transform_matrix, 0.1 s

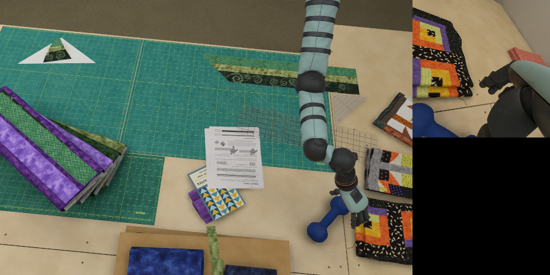R 632 164 195, 0 0 -100, 65 76 -1, 96, tips 15 -12 123, 26 106 124, 5 106 125, -16 106 122, -40 102 103. Base. Camera 1011 -327 1296, -47 0 -88, -9 100 4
matrix: -0.757 0.653 -0.005 0.632 0.653 0.757 -0.004 0.164 0.001 -0.006 -1.000 0.195; gripper: 0.096; thumb: 0.015 -0.012 0.123; index: 0.026 0.106 0.124; middle: 0.005 0.106 0.125; ring: -0.016 0.106 0.122; little: -0.040 0.102 0.103
base: 0.000 0.000 0.000

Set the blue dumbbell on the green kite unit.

matrix: -0.757 0.654 -0.002 0.633 0.654 0.757 -0.004 0.164 -0.001 -0.004 -1.000 0.177; thumb: 0.015 -0.013 0.123; index: 0.026 0.106 0.125; middle: 0.005 0.107 0.125; ring: -0.017 0.106 0.122; little: -0.039 0.102 0.104
